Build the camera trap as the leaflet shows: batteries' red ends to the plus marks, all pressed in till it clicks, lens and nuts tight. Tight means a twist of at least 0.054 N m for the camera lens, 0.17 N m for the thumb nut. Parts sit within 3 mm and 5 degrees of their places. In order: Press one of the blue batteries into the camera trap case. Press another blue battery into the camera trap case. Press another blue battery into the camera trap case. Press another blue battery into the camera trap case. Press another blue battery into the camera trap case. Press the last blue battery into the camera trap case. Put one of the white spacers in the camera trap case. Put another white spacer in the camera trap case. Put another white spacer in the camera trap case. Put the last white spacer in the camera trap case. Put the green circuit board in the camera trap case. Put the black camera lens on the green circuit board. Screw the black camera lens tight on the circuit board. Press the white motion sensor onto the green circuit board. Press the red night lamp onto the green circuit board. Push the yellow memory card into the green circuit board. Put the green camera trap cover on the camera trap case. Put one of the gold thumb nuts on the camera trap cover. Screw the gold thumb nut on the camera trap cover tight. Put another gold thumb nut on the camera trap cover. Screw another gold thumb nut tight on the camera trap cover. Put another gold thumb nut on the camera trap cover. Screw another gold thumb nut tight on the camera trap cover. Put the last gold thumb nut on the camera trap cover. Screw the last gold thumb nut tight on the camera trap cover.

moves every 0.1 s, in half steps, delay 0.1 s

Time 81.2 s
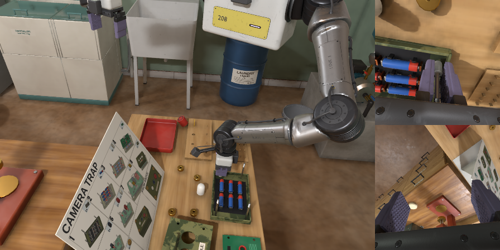C539 R438587468501600502584500445094e411576536 L537697428500600499511501599013e597606391

L500500500
hold
hold
hold
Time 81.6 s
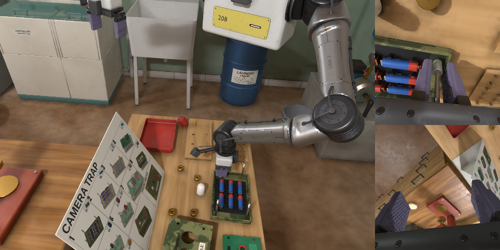C539 R438587468501600502584500445094e411576536 L537697428500600499511501599020e597606391

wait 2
L500474500
L500448500
L502424498
L504416502502500500509
